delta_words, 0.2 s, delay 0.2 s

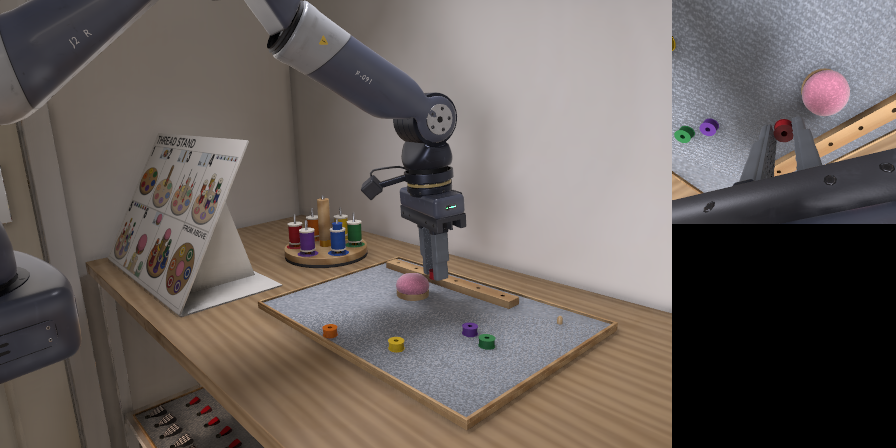R 136 264 734, 7 100 2, -33 0 94, 20. Base. Camera 333, -1 25 97, 100 5 0

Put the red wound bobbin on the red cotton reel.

R left 50 up 17 away 67 ccw 2 close 3 B500500500
